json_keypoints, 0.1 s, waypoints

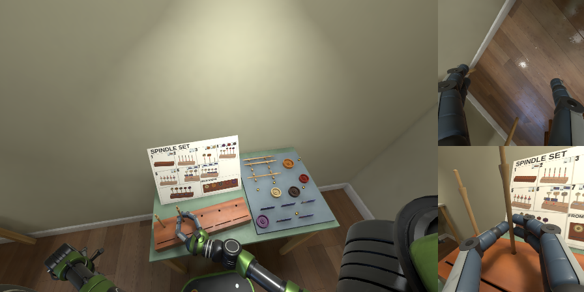R 381 101 922, 86 51 0, 51 -86 0, 3, tips 0 -11 145, 12 9 146, -12 10 146. L 322 558 681, 30 29 -91, -71 -57 -42, 126, tips 0 75 145, 12 -74 147, -12 -74 147. Base. Head -9 49. Camera 109 -11 1657, 65 -10 -75, -15 -99 0
{"right": {"points": [277.3, 40.5, 922.0, 375.1, 111.0, 922.0, 386.6, 91.2, 922.0], "thumb": [0.0, -10.5, 144.9], "index": [11.5, 9.3, 146.5], "middle": [-11.5, 9.5, 146.1]}, "left": {"points": [286.0, 523.5, 789.7, 270.2, 516.6, 650.3, 373.6, 600.1, 711.1], "thumb": [0.0, 75.2, 145.4], "index": [11.5, -74.1, 146.5], "middle": [-11.5, -74.1, 146.5]}, "base": [0.0, 0.0, 0.000], "head": [-0.152, 0.850]}

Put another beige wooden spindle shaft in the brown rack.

{"right": {"points": [277.2, 41.3, 915.6, 375.7, 110.5, 915.6, 385.8, 93.3, 915.6], "thumb": [0.0, -1.4, 140.9], "index": [11.5, 1.0, 143.1], "middle": [-11.5, 1.0, 142.5]}, "left": {"points": [286.3, 523.0, 790.1, 270.6, 516.2, 650.6, 373.9, 599.7, 711.5]}, "base": [0.5, 0.3, 0.000]}
